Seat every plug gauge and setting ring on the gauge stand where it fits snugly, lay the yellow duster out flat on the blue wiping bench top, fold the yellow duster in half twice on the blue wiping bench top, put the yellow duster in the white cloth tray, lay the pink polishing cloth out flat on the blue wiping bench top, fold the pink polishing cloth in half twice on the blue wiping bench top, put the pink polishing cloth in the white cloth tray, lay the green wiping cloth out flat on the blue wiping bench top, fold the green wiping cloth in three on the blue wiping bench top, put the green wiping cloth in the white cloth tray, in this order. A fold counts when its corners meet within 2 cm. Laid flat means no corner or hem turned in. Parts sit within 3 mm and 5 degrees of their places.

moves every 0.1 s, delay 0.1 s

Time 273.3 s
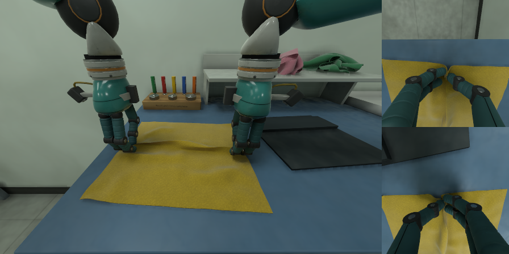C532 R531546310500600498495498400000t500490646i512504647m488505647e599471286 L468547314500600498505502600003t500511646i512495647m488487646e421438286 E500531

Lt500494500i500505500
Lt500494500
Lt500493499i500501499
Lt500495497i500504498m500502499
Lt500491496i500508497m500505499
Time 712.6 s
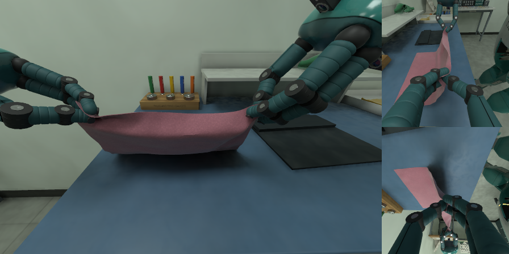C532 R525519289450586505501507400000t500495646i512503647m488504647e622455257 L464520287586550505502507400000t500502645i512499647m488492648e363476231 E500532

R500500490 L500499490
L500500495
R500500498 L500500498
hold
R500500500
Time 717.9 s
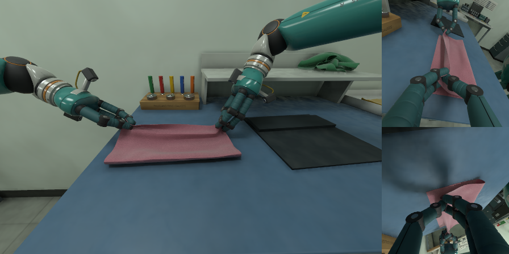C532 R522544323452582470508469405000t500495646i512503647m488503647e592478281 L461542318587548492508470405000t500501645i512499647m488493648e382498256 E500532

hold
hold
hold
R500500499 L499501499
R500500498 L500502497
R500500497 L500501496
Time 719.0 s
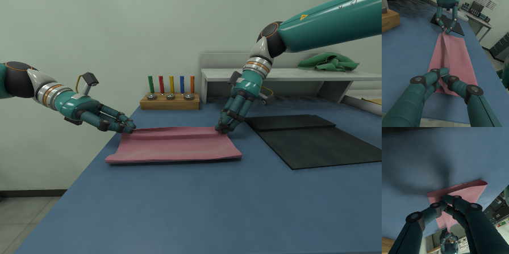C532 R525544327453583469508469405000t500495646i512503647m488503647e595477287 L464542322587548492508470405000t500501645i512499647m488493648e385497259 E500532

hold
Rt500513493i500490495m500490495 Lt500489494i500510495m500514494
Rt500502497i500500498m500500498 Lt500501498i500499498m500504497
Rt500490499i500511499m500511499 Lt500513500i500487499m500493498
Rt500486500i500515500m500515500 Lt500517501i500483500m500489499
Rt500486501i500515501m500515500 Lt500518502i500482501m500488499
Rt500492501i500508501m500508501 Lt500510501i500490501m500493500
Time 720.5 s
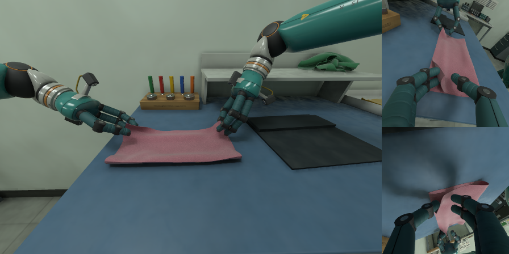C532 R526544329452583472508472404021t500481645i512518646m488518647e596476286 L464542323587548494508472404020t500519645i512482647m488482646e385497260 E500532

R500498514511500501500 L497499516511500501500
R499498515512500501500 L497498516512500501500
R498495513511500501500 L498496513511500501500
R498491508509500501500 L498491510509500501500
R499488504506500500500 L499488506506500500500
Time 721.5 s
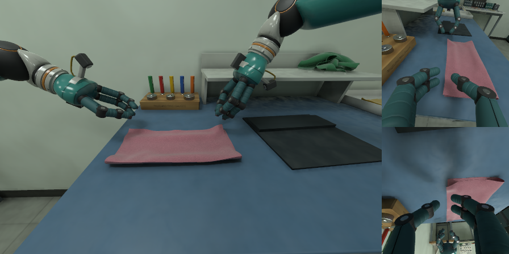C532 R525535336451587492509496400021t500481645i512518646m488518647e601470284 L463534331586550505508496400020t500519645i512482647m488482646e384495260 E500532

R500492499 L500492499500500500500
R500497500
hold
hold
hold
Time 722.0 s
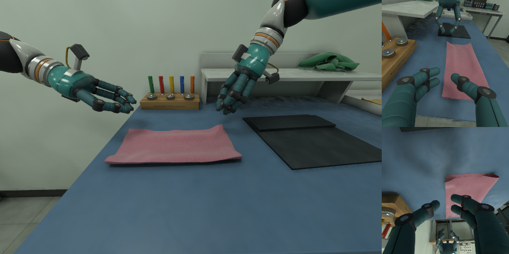C532 R525531336451587493509497400021t500481645i512518646m488518647e602468284 L463530331586550506509496400020t500519645i512482647m488482646e383492260 E500532

R499502501 L500499500499498501500
R499505501 L500498499498496502500
R500509502 L500495498497494502500
R500511503 L500494498495492503500
R500513503 L500493499494491504500
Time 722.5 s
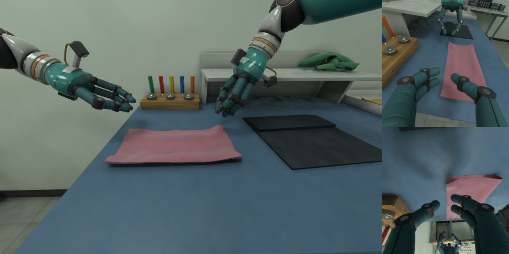C532 R525534336451587493509497400021t500481645i512518646m488518647e602469284 L463529331585553510515493401020t500519645i512482647m488482646e381490259 E500532

R500513502 L501493499494491504500
R499513501 L501493499495491504500
R498512501 L500493499495491504500
R499512502e496503501 L500494498494492504500
R500512502 L500494498494492504500
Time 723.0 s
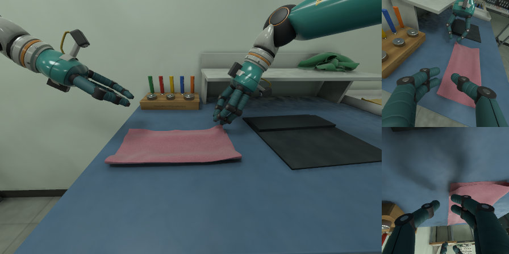C532 R524541337451587493509497400021t500481645i512518646m488518647e600473285 L463526330578560517532485407020t500519645i512482647m488482646e378482257 E500532

R499509502 L500495498496493503500
R499507502 L500497498497495502500
hold
hold
hold
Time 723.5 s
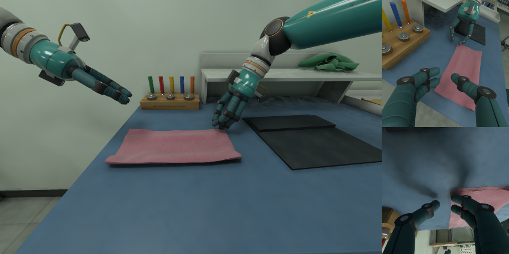C532 R524545338451587493509497400021t500481645i512518646m488518647e598475286 L463524330574564520541481411020t500519645i512482647m488482646e377477257 E500532

hold
R499497500500501500500t500496500i500504500m500505500 L501499500498498501500t500505500i500495500m500495500
R499493500500503500500t500487500i500513500m500513500 L503499500497495502500t500513500i500487500m500487500
R500487499499505499500t500485500i500515500m500515500 L506499501495492504500t500515500i500485500m500485500
R500483498498507497500 L509500502493489505500
R497483497498508497500 L510499502492487506500
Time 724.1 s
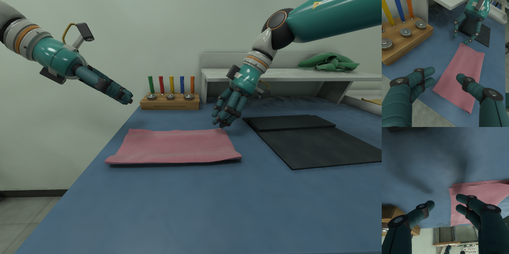C532 R524541338451587495503496400045t500468645i512530647m488530647e599473285 L465524330569569523550477416045t500532645i512470647m488470647e378474258 E500532

R495486495498509497500 L510500502491487506500
R495488493498511496500 L510500502491486506500
R494489491498512496500 L510500502491486507500
R493490489497513496500 L511499502491486507500
R493491489497514496500 L511499503491486506500
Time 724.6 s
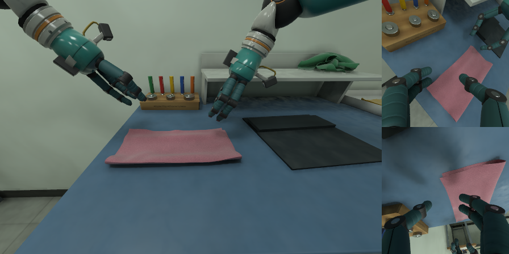C532 R521533334458591501480492402052t500465645i512534647m488534647e600463285 L470524331553581526573472438052t500535645i512466647m488466646e384467267 E500532

R493492489497514495500 L511500503491486506500
R493493488497514495500 L510500502491486506500
R492493488497514495500 L511500501491486507500
R492493488497514495500 L512500501491486507500e521490518
R492493488497514496500 L513500502491486506500
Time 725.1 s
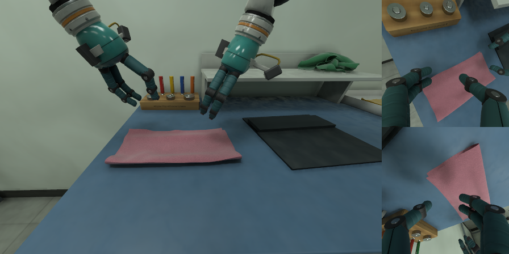C532 R518530328466594506457490410052t500465645i512534647m488534647e598456285 L475524332538590524588473461052t500535645i512466647m488466646e391464274 E500532

R493493488497514496500 L512500502491486506500
R493493488497514495500 L514501502491486507500
R493495488497514495500 L515500502491486506500
R492497488497515495500 L516499503491486506500
R492497488497515495500 L516500504491487506500
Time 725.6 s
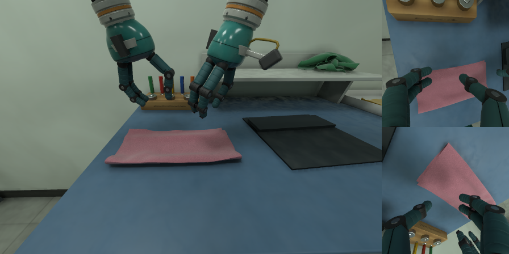C532 R514526322476597509434490425052t500465645i512534647m488534647e593449286 L482525333522596516597480490052t500535645i512466647m488466646e405461284 E500532

R493498489497515495500e483487503 L518501505492487506500
R493499489497515495500 L519501505492486507500
R492499489497515495500 L519501506491486507500
R492499489497515495500 L519501506491486506500
R493500489497515495500 L519500506492487506500
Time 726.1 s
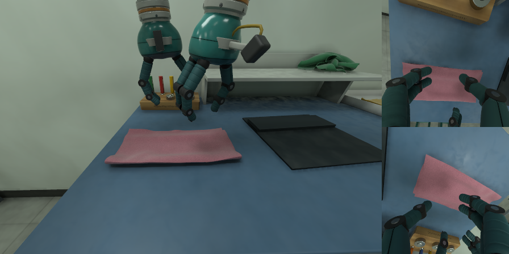C532 R510526315489599508414494450052t500465645i512534647m488534647e583442288 L493525336506600501598494521052t500535645i512466647m488466646e428460292 E500532

R494500490497514495500 L517500504493488506500
R495500493498511497500 L513500502494491504500
R496500496498507498500 L508500501496494503500
L504500501
hold
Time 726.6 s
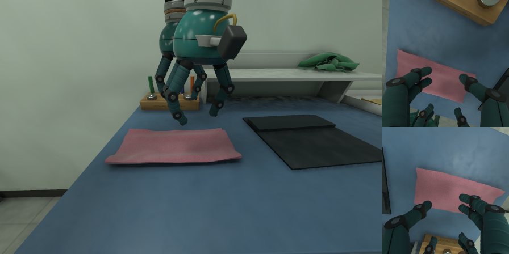C532 R507526312496600506406498465052t500465645i512534647m488534647e578441289 L498525337500600492594503535052t500535645i512466647m488466646e440460294 E500532

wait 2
B499503496
B498509490
B496516483
B494523477
B493528472
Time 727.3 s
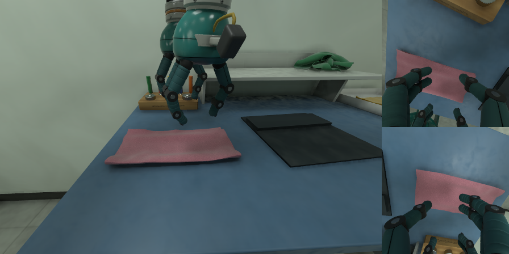C532 R507526312495600506406498466052t500465645i512534647m488534647e576441288 L498525337499600493594503534052t500535645i512466647m488466646e440460294 E500532

B492531468
B492533465
B492535463
B492535464
B492533466
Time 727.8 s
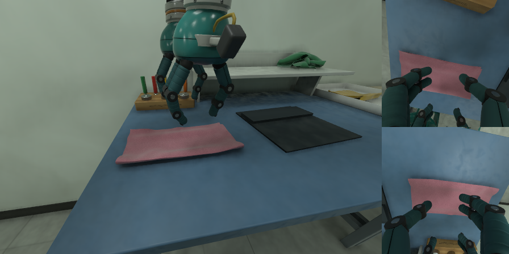C531 R503530307496600506406498467052t500465645i512534647m488534647e571445282 L494529332499600493594503533052t500535645i512466647m488466646e435465291 E500532

B492530468
B494526472
B495521478
B496515484
B498508491
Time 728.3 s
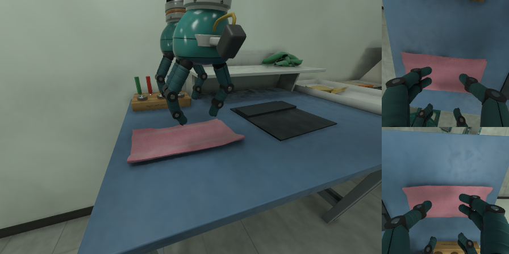C531 R505527307496600506406498466052t500465645i512534647m488534647e574442283 L496526332499600493594503534052t500535645i512466647m488466646e438462290 E500532

hold
hold
hold
hold
hold
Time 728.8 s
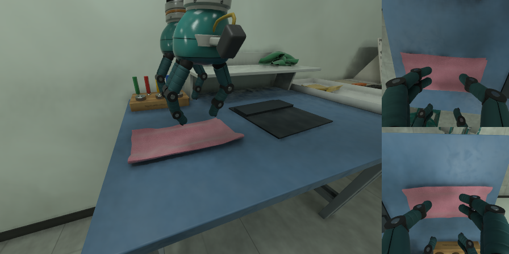C532 R505527310495600506406498465052t500465645i512534647m488534647e575442287 L496527335499600493594503535052t500535645i512466647m488466646e439462292 E500532

E500502
E500509
E500513
E500511
hold
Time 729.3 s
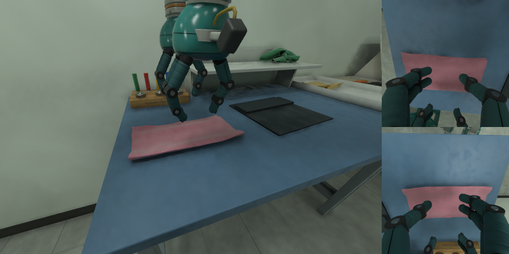C533 R504525308496600506406498465052t500465645i512534647m488534647e573440285 L495524333499600493594503534052t500535645i512466647m488466646e437460291 E500533

hold
hold
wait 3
R499504501 L500504499
R498508501 L500509497
R497513502 L499514497
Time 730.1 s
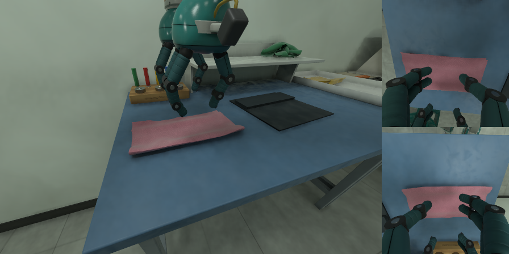C535 R503525309496600506406498465052t500465645i512534647m488534647e573440286 L495525333500600493594503534052t500535645i512466647m488466646e436460291 E500534

R497514503 L498515498
R497516503 L498515498
R498516504 L499514497
R498516504 L499515496
R497516503 L499516496501499500500
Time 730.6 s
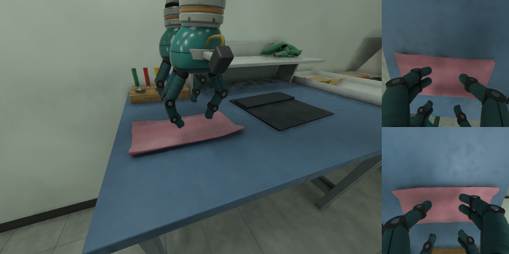C535 R502532310496600506406498465052t500465645i512534647m488534647e570445288 L494532332499600493594503534052t500535645i512466647m488466646e435463291 E500534

R496516503 L498516497
R497515503 L498516498
R499514503 L498516498
R499514502 L499515499
R499513501499499500500 L499513500
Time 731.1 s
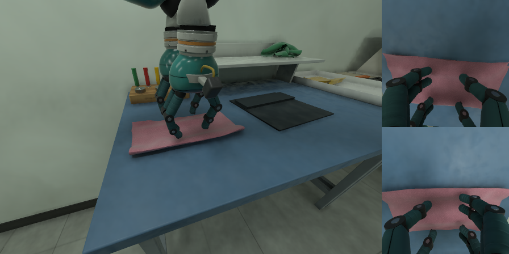C535 R501541312496600506406498465052t500465645i512534647m488534647e567451289 L493541330499600494594503535052t500535645i512466647m488466646e434468291 E500534

R499510501 L500511500
R500505501500500500500 L500507500
R500502500
R500501499
hold
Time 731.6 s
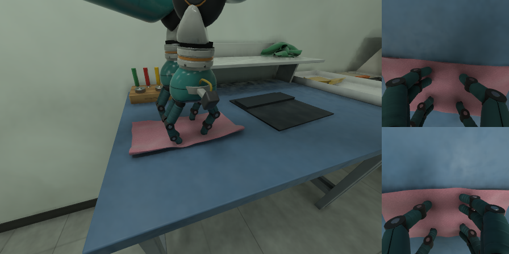C535 R500545312496600505406498465052t500465645i512534647m488534647e567453289 L493545330499600494594503535052t500535645i512466646m488466646e435470291 E500534

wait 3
Rt500499501 L500500500
hold
hold
Rt500503500i500497500m500496500 Lt500497500i500503500m500503500
R500502500t500505500i500495500m500495500 L500501500t500495500i500505500m500505500
Rt500505500m500495500
Rt500505500i500495500m500494500 Lt500495500i500505500m500505500
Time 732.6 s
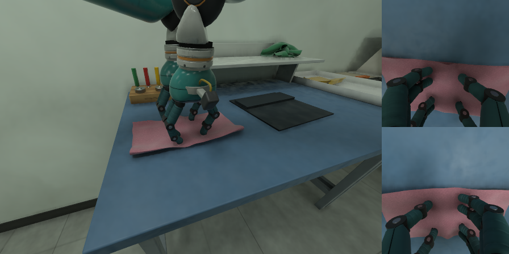C535 R500545312496600505406498465046t500467646i512531647m488530647e566453290 L493545330499600494594503535046t500532645i512469646m488469647e434470291 E500534

Rt500505500i500495500m500494500 Lt500495500i500505500m500505500
Rt500506500i500495500m500494500 Lt500495500i500505500m500505500
Rt500505500i500495500m500494500 Lt500495500i500505500m500505500
Rt500505500i500495500m500494500 Lt500495500i500505500m500505500
Rt500505500i500495500m500494500 Lt500495500i500504500m500505500
